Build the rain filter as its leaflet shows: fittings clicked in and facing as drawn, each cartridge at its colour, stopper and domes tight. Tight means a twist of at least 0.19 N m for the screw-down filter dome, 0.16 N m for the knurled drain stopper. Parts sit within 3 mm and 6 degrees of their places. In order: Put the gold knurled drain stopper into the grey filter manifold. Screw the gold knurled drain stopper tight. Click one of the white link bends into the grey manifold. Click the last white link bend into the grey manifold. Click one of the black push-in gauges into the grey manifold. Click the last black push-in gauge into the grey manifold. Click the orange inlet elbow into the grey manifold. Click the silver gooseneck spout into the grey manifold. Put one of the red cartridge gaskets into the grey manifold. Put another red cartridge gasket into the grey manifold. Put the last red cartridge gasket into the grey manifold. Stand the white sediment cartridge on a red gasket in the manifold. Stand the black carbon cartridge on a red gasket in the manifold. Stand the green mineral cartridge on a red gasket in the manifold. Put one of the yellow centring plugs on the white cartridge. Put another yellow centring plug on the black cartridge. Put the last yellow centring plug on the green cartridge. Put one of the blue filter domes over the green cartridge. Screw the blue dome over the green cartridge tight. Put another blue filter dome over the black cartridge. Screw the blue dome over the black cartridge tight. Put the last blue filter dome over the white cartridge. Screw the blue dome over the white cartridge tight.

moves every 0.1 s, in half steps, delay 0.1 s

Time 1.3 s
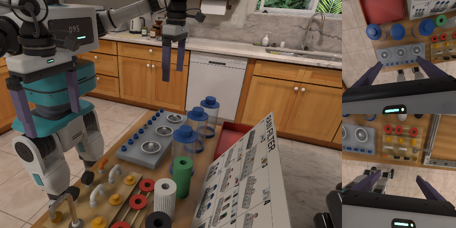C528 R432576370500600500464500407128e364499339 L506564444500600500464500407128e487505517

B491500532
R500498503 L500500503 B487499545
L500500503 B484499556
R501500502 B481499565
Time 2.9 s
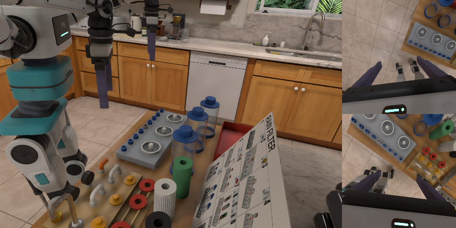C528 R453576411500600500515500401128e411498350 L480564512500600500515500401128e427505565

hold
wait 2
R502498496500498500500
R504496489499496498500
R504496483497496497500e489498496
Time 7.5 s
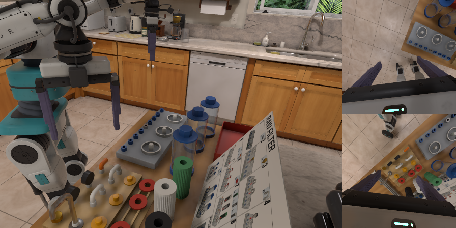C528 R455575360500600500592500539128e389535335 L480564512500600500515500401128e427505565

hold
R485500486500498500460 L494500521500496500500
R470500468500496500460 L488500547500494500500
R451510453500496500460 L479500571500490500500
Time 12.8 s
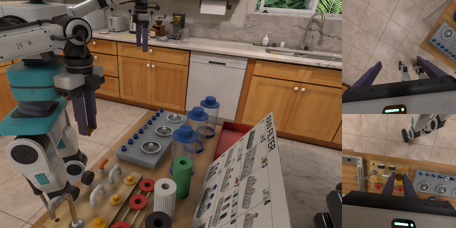C528 R448589383499600499531501595026e392533336 L464564551500600500536500407128e404509594

R541532599502474499500
R541534596502474499500e604506540
R543536592502474499500e599502547
R544538594502472499500
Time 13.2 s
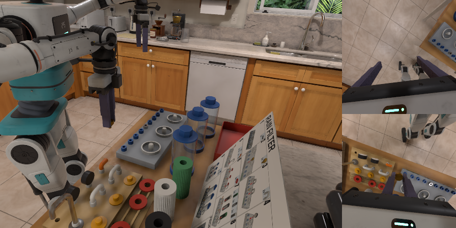C528 R457595405499600499511501599026e416534343 L464564551500600500536500407128e404508594

R546540593502472499500
R546540593502472499500
R547542591502472499500
R548542588502470499500
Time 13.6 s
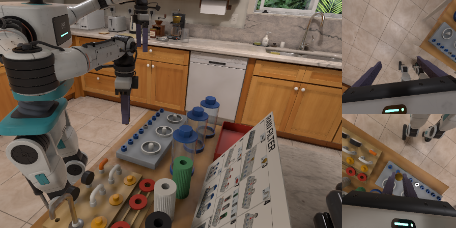C528 R467604425499600499490500599026e436537357 L464564551500600500536500407128e404509594

R548542586502466499500
R545540580503464497500
R537534564503464497500
R529526546502466499500
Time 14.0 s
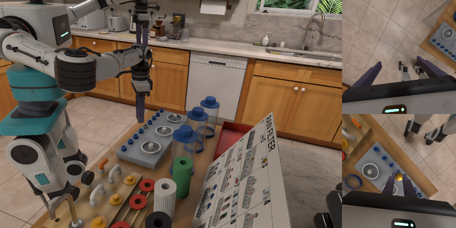C528 R477614444499600500465500594026e449543375 L464564551500600500536500407128e404509594

R517518525502474499500
R508512509502482499500
R503506500
hold
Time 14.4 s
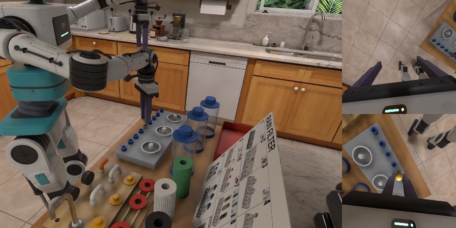C528 R480618451499600500447499585026e452545382 L464564551500600500536500407128e404509594

hold
hold
R499506498
R497516500
R497520500
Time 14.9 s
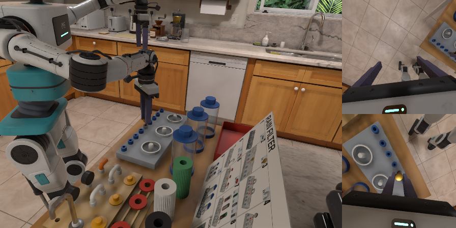C528 R480619451499600501446499584026e452545381 L464564551500600500536500407128e403509594

R498516501
R500510500
hold
hold
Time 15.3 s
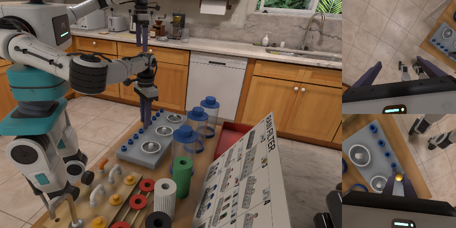C528 R480622451499600500446499584026e452547382 L464564551500600500536500407128e403509594

R500504500500546500500e500498500
R500504500500592500500
R502504499500608500500
R502504499498610501500
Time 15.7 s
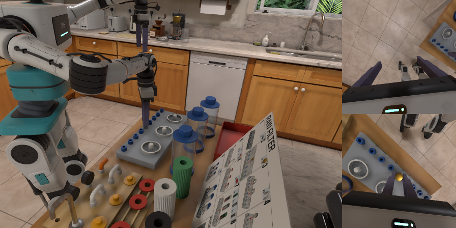C528 R480622451500600501487499599026e452547382 L464564551500600500536500407128e403509594

R502504499498612501500e500506503
R502504499498612501500 L502500499
R502504499498610501500
R502504499498610501500
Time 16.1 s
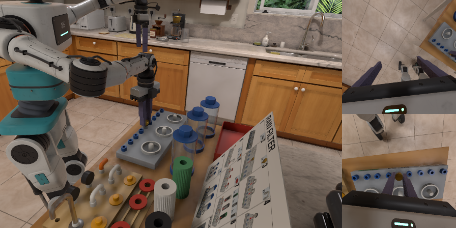C528 R480622451499600501564500577026e452548382 L464564551500600500536500407128e404509594

R500504497498612501500
R500504497498612501500e500506503 L500500500
R500504497498610501500
R500504497498610501500
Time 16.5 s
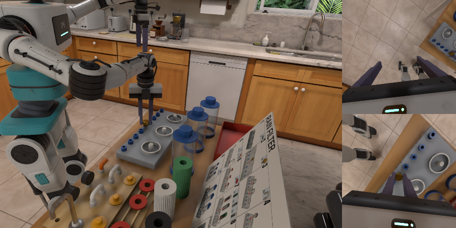C528 R480622452500600501600500504026e451551382 L464564551500600500536500407128e404509594

R500504497498612501500
R500504497500612503500e498510501
R500504497500610503500
R499502498500610503500
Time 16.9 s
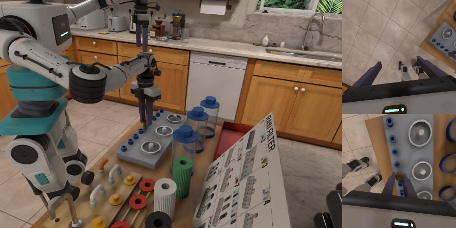C528 R480622451501600501571500429026e451553382 L464564551500600500536500407128e404509594

R499502498500612503500
R499502498500612503500e498510504
R499502498500610503500
R499502498501610502500
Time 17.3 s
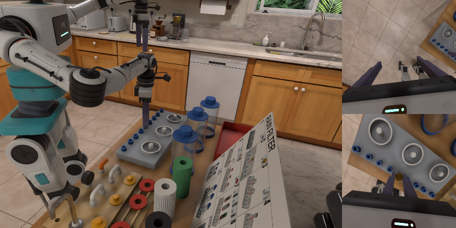C528 R481622451500600500484500401026e450556382 L464564551500600500536500407128e404509594

R499502498500610500500
R499502498500608500500e496512501
R499502498500608500500
R499502498500610500500
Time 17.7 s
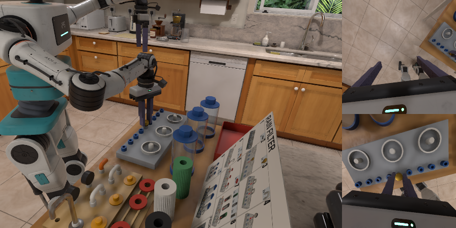C528 R480622451500600500423500436026e449558383 L464564551500600500536500407128e404509594

R500502500500610500500e497514503
R500502500498602501500
R500502500500564500500
hold
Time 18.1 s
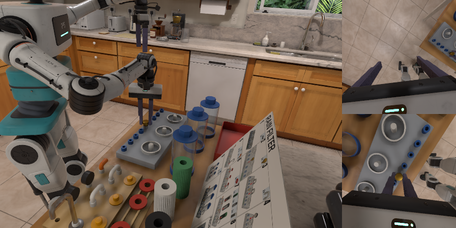C528 R480622451500600500400500507026e449561383 L464564551500600500536500407128e403509594

R500502500501504502500
hold
hold
R500502500500498500514
R500502500500498500513
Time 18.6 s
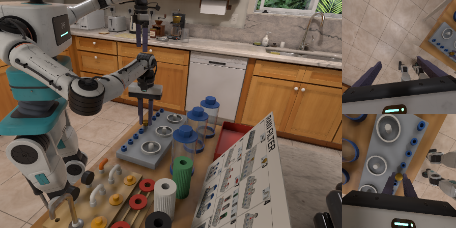C528 R480622451500600500401500511026e448562383 L464564551500600500536500407128e404509594

hold
hold
R500500500500500500500
hold
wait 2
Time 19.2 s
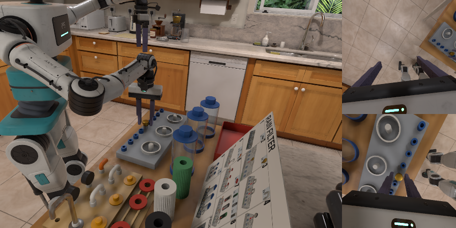C528 R480622451500600500401500511039e448562383 L464564551500600500536500407128e404509594

hold
R501500502500454500500
R501500502500410500500
R500500500500394500500e506480498
R500498500500392500500
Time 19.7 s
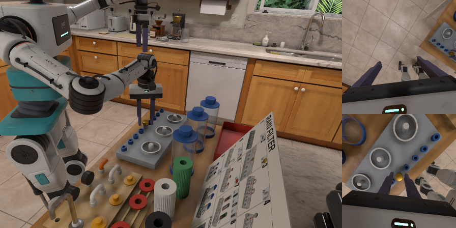C528 R480622451500600500405500469039e449561383 L464564551500600500536500407128e404509594

R500498500500392500500
R500500500500392500500
R500500500501392502500
R500500500501392502500e505482496
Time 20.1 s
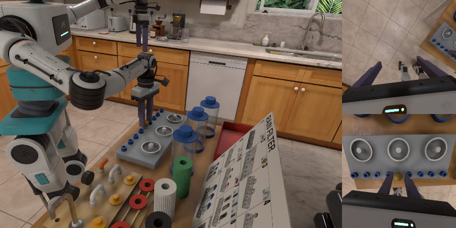C528 R480622451500600500458500409039e450558383 L464564551500600500536500407128e404509594

R500500500500392500500
R500500500502392499500
R500500500502392499500
R499500498500392500500
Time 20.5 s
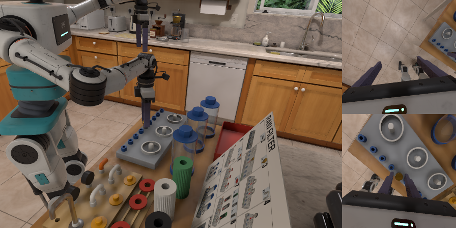C528 R480622451500600501538501407039e450555382 L464564551500600500536500407128e404509594

R500500500500392500500
R501500502500392500500e504484499
R500500500500392500500
R500498500500392500500
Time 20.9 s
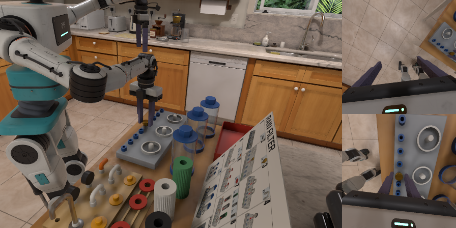C528 R480622451499600500593501464039e451552382 L464564551500600500536500407128e404509594

R500500500502394499500
R500500500502394499500
R500500500500392500500e503488500
R500500500500392500500
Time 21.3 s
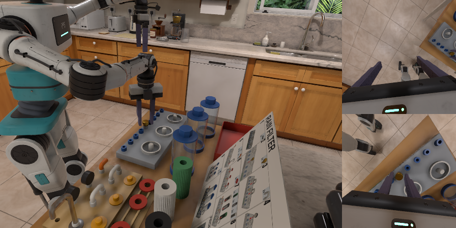C528 R480622451500600500590500543039e451551382 L464564551500600500536500407128e404509594

R500500500500392500500
R500500500500392500500
R501498502502392499500e503486500
R500498500502392499500
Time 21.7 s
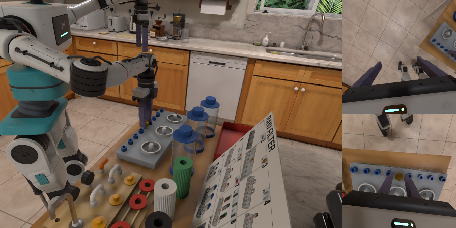C528 R480622451499600500530500595039e452549382 L464564551500600500536500407128e404509594

R499500498500392500500
R500500500501392502500
R501500502501392502500
R500500500502400499500e502488499
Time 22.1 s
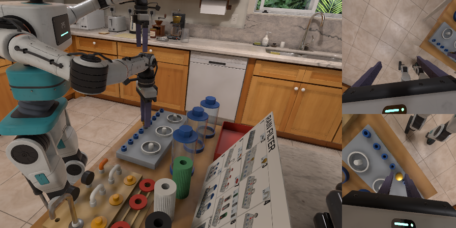C528 R480622451499600500451499587039e452547382 L464564551500600500536500407128e404509594

R500500500502438499500
R500500500500478500500
R500500500
hold
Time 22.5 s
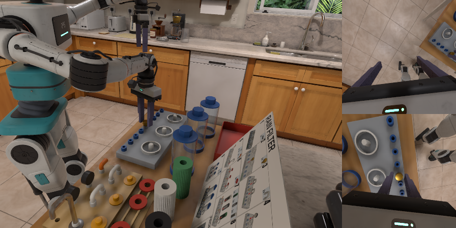C528 R480622451499600500422499563039e453545382 L464564551500600500536500407128e404509594

R500500500500500500461
hold
hold
hold
hold
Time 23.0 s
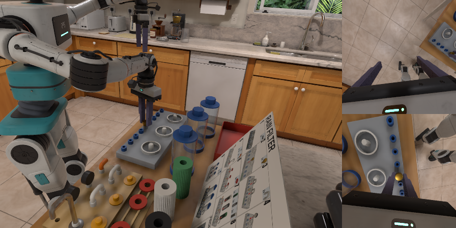C528 R480622451500600500422499562026e453545382 L464564551500600500536500407128e404509594

hold
R500500500500546500500
R500500500500592500500
R500500500500608500500
R500500500498608501500
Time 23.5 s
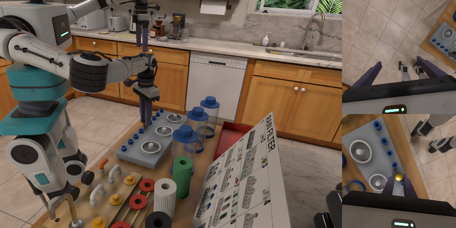C528 R480622451500600501456499590026e452547382 L464564551500600500536500407128e404509594

R500500500498608501500e500502500
R500500500500608500500
R500500500498608501500
R502500499498608501500
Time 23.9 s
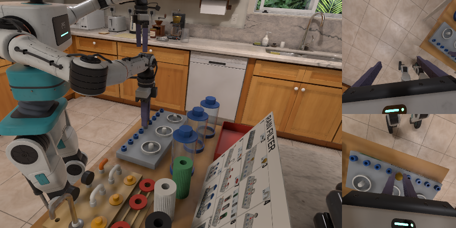C528 R480622451499600501535499594026e452548382 L464564551500600500536500407128e404509594

R502500499497608500500
R500502497497608500500e500504503
R499502498498608501500
R499502498498608501500
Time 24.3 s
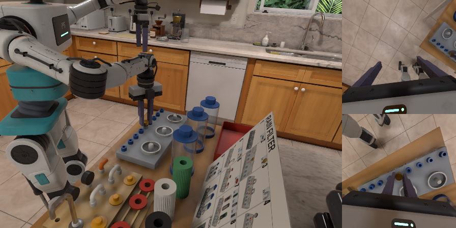C528 R480622451500600501588500548026e452550382 L464564551500600500536500407128e404509594

R499502498498608501500
R499502498498608501500
R499502498498608501500e500506503
R499502498500608503500
